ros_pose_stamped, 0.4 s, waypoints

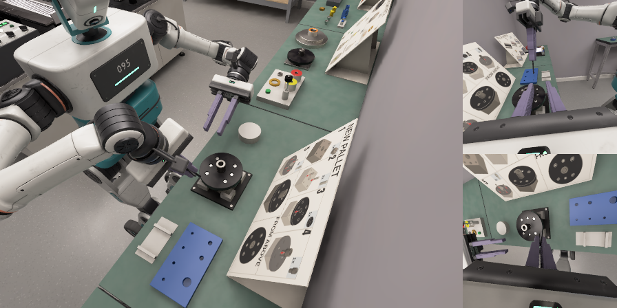R 455 -155 190, 7 40 -91, -25 -88 -40, 4. L 424 12 169, 6 -94 -33, -100 -7 2, 33. Base. Camera 710 -409 695, -29 54 -79, 89 46 -1
right_pose: {position: {x: 0.4550, y: -0.1548, z: 0.1900}, orientation: {x: -0.970, y: 0.130, z: -0.007, w: 0.207}}
right_gripper: {position: 0.0044}
left_pose: {position: {x: 0.4240, y: 0.0119, z: 0.1692}, orientation: {x: 0.600, y: -0.553, z: 0.417, w: 0.400}}
left_gripper: {position: 0.0326}
base: {forward: 0.0000, left: 0.0000, turn_left: 0.000}

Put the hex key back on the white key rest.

right_pose: {position: {x: 0.4152, y: -0.2047, z: 0.2015}, orientation: {x: -0.945, y: 0.054, z: -0.004, w: 0.322}}
right_gripper: {position: 0.0000}
left_pose: {position: {x: 0.4028, y: -0.0645, z: 0.1869}, orientation: {x: 0.521, y: -0.517, z: 0.477, w: 0.483}}
